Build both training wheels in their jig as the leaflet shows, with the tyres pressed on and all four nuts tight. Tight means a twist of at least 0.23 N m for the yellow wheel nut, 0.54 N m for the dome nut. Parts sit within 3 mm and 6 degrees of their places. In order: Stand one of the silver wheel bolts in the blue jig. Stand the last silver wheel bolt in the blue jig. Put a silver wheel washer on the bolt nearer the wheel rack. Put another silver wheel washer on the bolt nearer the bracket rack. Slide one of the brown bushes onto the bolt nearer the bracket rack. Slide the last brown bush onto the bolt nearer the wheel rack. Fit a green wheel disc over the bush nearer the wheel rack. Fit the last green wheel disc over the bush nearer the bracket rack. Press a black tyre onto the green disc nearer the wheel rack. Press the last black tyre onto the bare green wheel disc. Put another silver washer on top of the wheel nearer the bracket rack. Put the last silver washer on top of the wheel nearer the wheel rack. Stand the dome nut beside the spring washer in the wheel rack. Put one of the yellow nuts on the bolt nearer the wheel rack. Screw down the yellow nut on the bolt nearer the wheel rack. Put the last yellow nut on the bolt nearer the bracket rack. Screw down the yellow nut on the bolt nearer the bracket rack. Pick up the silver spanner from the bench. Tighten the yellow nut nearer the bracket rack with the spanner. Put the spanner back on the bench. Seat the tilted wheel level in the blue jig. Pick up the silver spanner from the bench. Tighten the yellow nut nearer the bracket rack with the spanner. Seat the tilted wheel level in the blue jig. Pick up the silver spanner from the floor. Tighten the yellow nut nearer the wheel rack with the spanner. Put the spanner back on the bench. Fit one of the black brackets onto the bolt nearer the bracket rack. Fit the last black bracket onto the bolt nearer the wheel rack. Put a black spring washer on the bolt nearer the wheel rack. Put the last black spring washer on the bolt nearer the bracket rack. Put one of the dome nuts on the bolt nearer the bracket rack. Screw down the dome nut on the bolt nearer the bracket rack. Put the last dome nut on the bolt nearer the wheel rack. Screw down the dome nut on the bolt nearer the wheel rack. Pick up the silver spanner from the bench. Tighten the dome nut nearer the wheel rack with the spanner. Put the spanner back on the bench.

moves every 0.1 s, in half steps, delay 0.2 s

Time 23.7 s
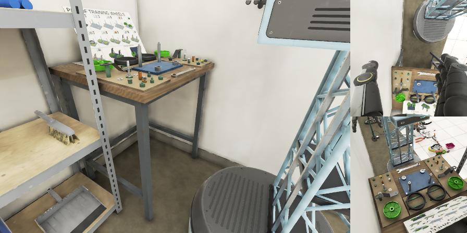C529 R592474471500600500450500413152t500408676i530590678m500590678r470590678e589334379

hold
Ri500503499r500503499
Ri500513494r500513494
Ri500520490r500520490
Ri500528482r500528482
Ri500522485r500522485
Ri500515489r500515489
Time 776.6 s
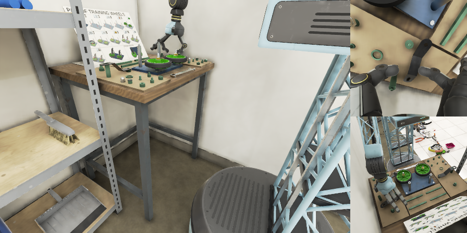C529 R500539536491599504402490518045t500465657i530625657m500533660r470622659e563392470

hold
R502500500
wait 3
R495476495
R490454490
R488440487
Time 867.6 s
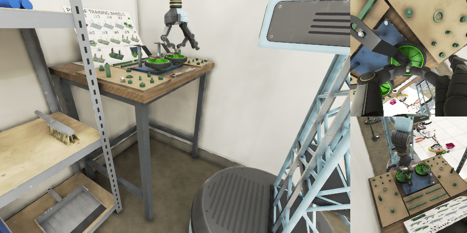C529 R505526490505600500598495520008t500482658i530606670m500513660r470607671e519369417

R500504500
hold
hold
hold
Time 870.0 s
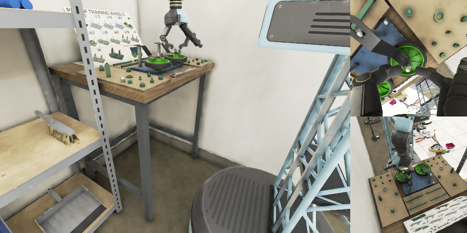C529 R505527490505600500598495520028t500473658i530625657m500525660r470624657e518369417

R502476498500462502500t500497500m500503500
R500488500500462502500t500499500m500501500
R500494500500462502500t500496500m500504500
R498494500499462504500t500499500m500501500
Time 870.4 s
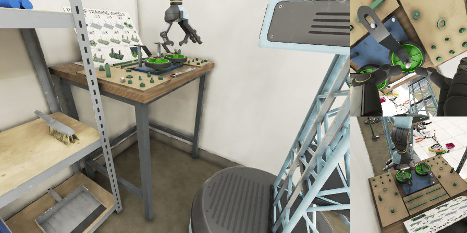C529 R505523489504600502590496543032t500472658i530625657m500526660r470624657e523365417

R498492498497464504500t500496500m500504499
R500494500498464502500t500499500m500500499
R498494500498464502500t500496501m500504500
R500494500498464502500t500499500m500501500
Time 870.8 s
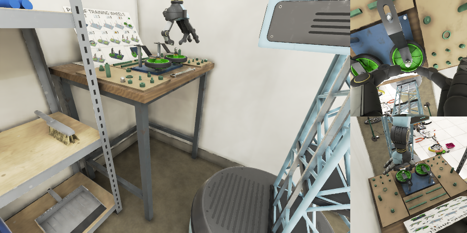C529 R505522489502600501576498565036t500469657i530625657m500529660r470624657e528363419

R500494500497464504500t500496500m500504500
R500494500497466504500t500493504m500507504
R500496500498478502500t500490509m500510509
hold
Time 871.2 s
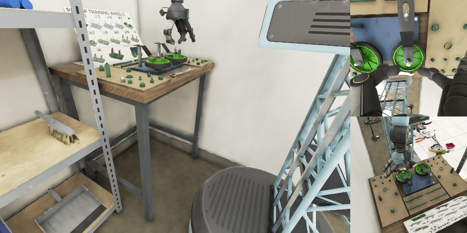C529 R505520489500600500556500583043t500466658i530625657m500533661r470624657e533362421

R500500500500498500500
Rt500496504
Rt500499501
Rt500497501i500499501m500502502r500499501
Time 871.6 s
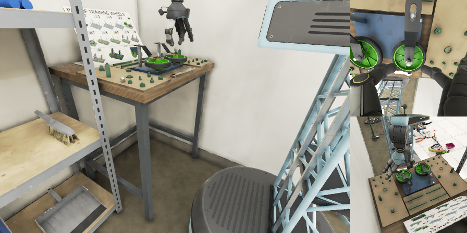C529 R504520489500600500553500585060t500457667i530625657m500541669r470624657e533362422

Rt500488506i500491508m500513508r500491508
Rt500469510i500480514m500525510r500479515
Rt500461508i500472518m500537508r500475517
Rt500466503m500533503r500478513
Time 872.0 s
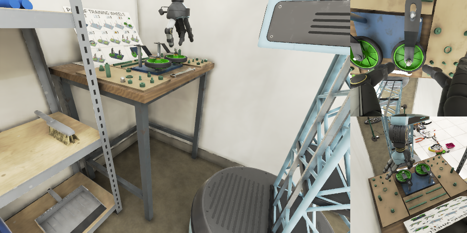C529 R504520489500600500553500585085t500445674i530617664m500553676r470617664e533362422

Ri500484508r500483508
Rt500490499i500491504m500510499
Rt500493498m500506499
hold
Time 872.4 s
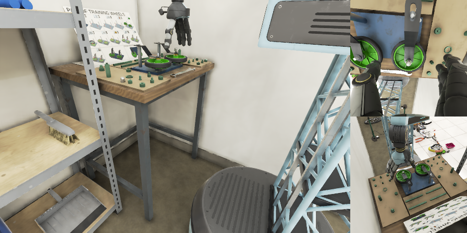C529 R504520489500600500553500585151t500412677i530593677m500586679r470592677e533362422

Rt500501498i500496500m500497499r500496500
Rt500506499i500493500m500492500r500493500
Rt500509500i500490500m500489500r500490500
Rt500510500i500490500m500490500r500490500
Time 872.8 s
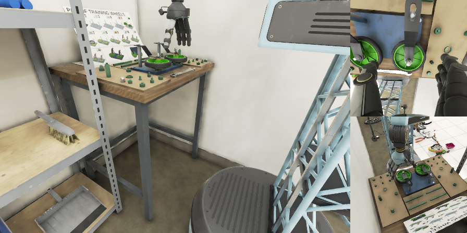C529 R504520489500600500553500585150t500411676i530587679m500585678r470587678e533362422

Rt500510500i500489500m500489500r500490500
Rt500508500i500489500m500489500r500490500
Rt500507500i500490500m500489500r500489500
Rt500506500i500490500m500489500r500489500
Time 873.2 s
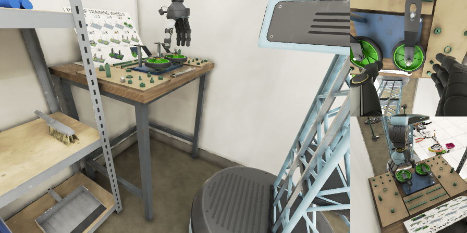C529 R504520489500600500553500585126t500423676i530573679m500572678r470574678e533362422

Rt500507500i500489500m500489500r500488500
Rt500507499i500490500m500489500r500488500
Rt500508499i500489500m500489500r500488500
Rt500509499i500489500m500489500r500488500
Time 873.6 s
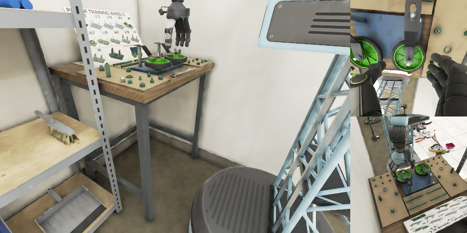C529 R504520489500600500553500585105t500430677i530561679m500559678r470560678e533362422

Rt500509500i500489500m500489500r500489500
Rt500510500i500489500m500488500r500488500
Rt500511500i500489500m500488500r500488500
Rt500511500i500488500m500488500r500488500
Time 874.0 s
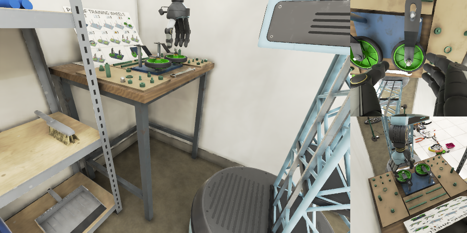C529 R504520489500600500553500585083t500439676i530548679m500546678r470547678e533362422

Rt500510500i500488500m500488500r500488500
Rt500510500i500488500m500488500r500488500
Rt500511500i500488500m500493500r500488500
Rt500512500i500494500m500494500r500495500
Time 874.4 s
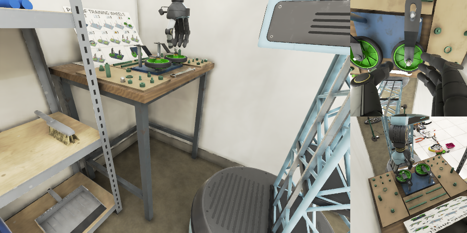C529 R504520489500600500553500585058t500451676i530535679m500532679r470532678e533362422

Rt500512500i500494500m500496500r500496500
Rt500512500i500496500r500498500
Rt500512500
Rt500502499i500497499m500498499r500498499
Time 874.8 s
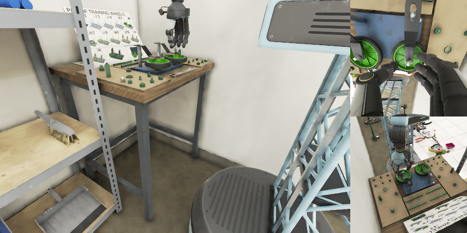C529 R504520489500600500553500585039t500464676i530526679m500526679r470526678e533362422

Rt500504499i500497499m500497499r500497499
Rt500502500i500500499m500499500r500499500
R500502500t500501500i500500499r500501500
Rt500503499i500499500m500499500r500499500
Rt500501500i500501501m500501500r500501500
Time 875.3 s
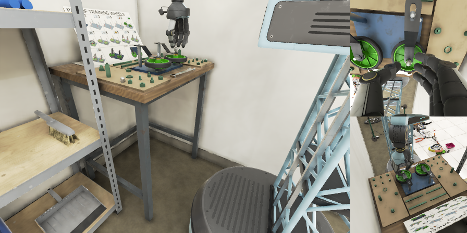C529 R504520489500600500553500585030t500470676i530524678m500524678r470523678e533362422

R500500500t500500501
Rt500502500i500500499m500499500r500499500
R500502500t500505499i500498499m500497499r500497500
Rt500501500i500501500m500501500r500501500
Rt500501500i500501501m500501500r500501500
R500502500
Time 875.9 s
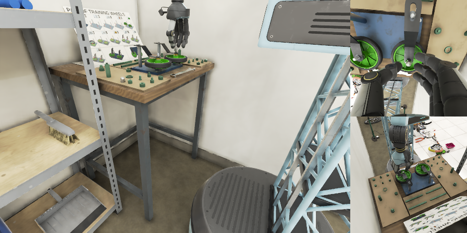C529 R504521489500600500553500585026t500473675i530523677m500523678r470522678e533362422

Rr500501500
hold
hold
hold
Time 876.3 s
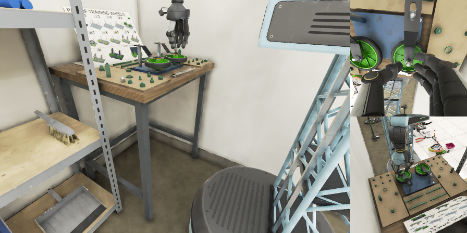C529 R504521489500600500553500585028t500473675i530525678m500524678r470524678e533362422

hold
R500504500
R500506500
R500508500
R500508500
R500508500
R500508500
